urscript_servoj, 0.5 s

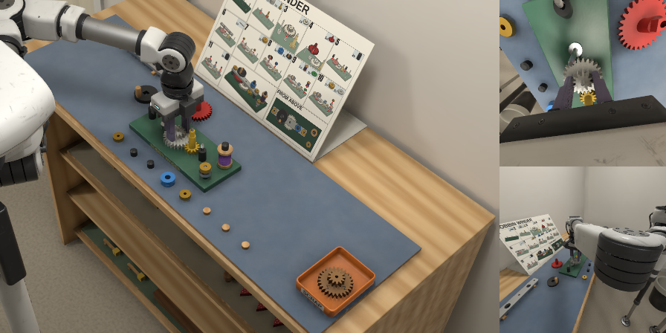R joints -62 97 91 124 85 86 32, 643 1 50, 1 1 -100, 100 -6 1, 33. Torso joints 595. Base. Camera -184 -929 1235, 53 45 -72, 69 -72 5
servoj([-1.0795, 1.6875, 1.5824, 2.1580, 1.4874, 1.4988, 0.5525])
rq_move(178)
set_torso([0.595])
set_base([0.000, 0.000, 0.0000])

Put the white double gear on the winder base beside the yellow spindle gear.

servoj([-1.0774, 1.6873, 1.5840, 2.1560, 1.4824, 1.5004, 0.5536])
rq_move(148)
